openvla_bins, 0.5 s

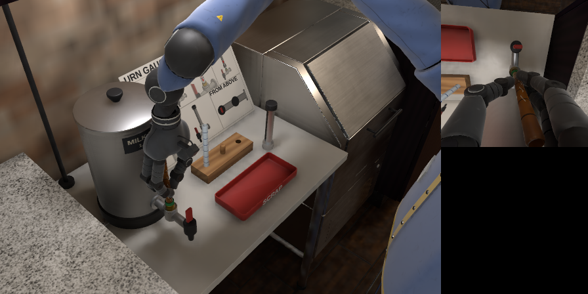R -119 87 1001, -4 78 62, -69 43 -58, 1, tips 0 -10 176, 15 12 178, -15 14 178. Camera 891, -1 -75 -66

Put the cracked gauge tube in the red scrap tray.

127 116 117 128 128 128 0 128 127 128 128 130 129 128 129 128
